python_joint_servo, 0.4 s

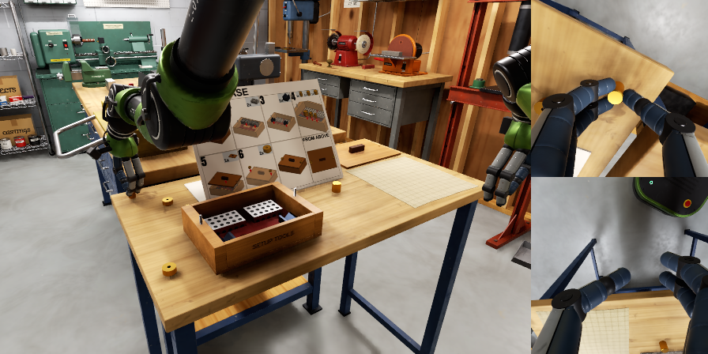R joints -11 -8 129 -39 -102 -124, 412 -223 130, 0 0 -100, -50 87 0, 31, tips 0 3 139, 12 51 147, -12 51 147. L joints 33 38 50 -14 -52 -157, 628 591 34, -3 -3 -100, 64 77 -4, 7, tips 0 11 146, 12 -13 148, -12 -13 148. Torso joints 705. Base. Camera -178 260 427, 91 -2 -41, -2 -100 0
right.servo_j([-0.195, -0.135, 2.246, -0.674, -1.788, -2.156])
right.gripper.move(0.031)
right.move_thumb(0.000, 0.003, 0.139)
right.move_index(0.012, 0.051, 0.147)
right.move_middle(-0.012, 0.051, 0.147)
left.servo_j([0.567, 0.660, 0.870, -0.237, -0.908, -2.744])
left.gripper.move(0.007)
left.move_thumb(0.000, 0.011, 0.146)
left.move_index(0.012, -0.013, 0.148)
left.move_middle(-0.012, -0.013, 0.148)
torso.move(0.705)
base.move(0.000, 0.000, 0.000)

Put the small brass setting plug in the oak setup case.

right.servo_j([-0.194, -0.136, 2.248, -0.673, -1.788, -2.156])
right.move_middle(-0.012, 0.052, 0.146)
left.servo_j([0.554, 0.487, 1.366, -0.162, -1.242, -2.872])
left.gripper.move(0.000)
left.move_thumb(0.000, -0.006, 0.138)
left.move_index(0.012, 0.002, 0.141)
left.move_middle(-0.012, 0.002, 0.141)
